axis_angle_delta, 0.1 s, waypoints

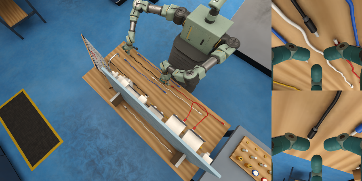R 385 -543 60, 6 -29 -96, 100 -3 7, 24, tips 0 -20 132, 17 10 132, -17 10 132. L 386 6 62, 6 30 -95, -100 -1 -7, 23, tips 0 20 133, 17 -10 132, -17 -10 133. Base. Camera 910 192 1301, -20 -26 -94, -70 71 -5

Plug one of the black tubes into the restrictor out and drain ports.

right position: 0.0 0.1 0.0; rotation: -0.71 -0.02 0.70 0.4; gripper: 2.3; thumb: 0.0 0.0 0.1; index: -0.1 0.0 0.0; middle: 0.1 0.0 0.0
left position: 0.0 0.1 0.0; rotation: -0.59 -0.19 -0.79 0.5; gripper: 2.4; thumb: 0.0 0.0 -0.1; index: 0.0 -0.1 0.0; middle: 0.0 0.0 -0.1
base: 0.0 -2.1 0.0
